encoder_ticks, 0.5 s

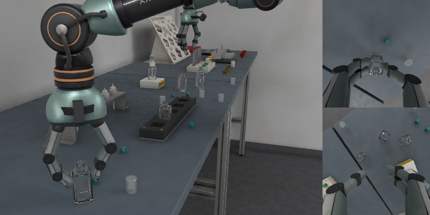R joints 27 12 75 11 -102 -75, 557 -330 1013, 0 0 -100, 31 95 0, 45, tips 0 -32 145, 12 30 146, -12 30 147. L joints 2 48 58 52 -70 20, 365 619 901, 0 0 -100, -71 -70 0, 27, tips 0 22 145, 12 -22 146, -12 -22 147. Torso joints 925. Base. Camera 20 1018 1164, 43 -86 -28, -90 -44 0
2359,2188,2896,2173,886,1189,45,0,-32,145,12,30,146,-12,30,147,2071,2590,2702,2634,1246,2271,27,0,22,145,12,-22,146,-12,-22,147,925,0,0,2048

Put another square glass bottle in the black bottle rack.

2360,2188,2895,2173,886,1189,45,0,-32,145,12,30,146,-12,30,147,1968,2606,2959,2621,1178,2376,12,0,9,141,12,-12,144,-12,-12,144,925,0,0,2048
